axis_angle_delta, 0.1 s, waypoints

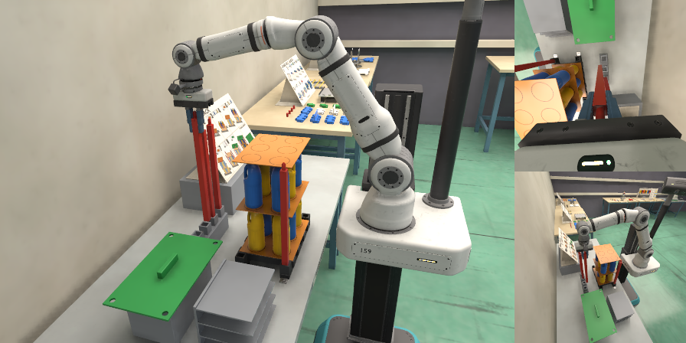R 63 -581 478, 0 0 -100, 0 -100 0, 19. Base. Camera 1071 -20 868, -85 -31 -43, -32 95 -5

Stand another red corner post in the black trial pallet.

position: 2.4 2.7 -0.2; rotation: 0.97 0.04 0.25 0.1; gripper: 1.4
base: 0.0 0.0 0.1
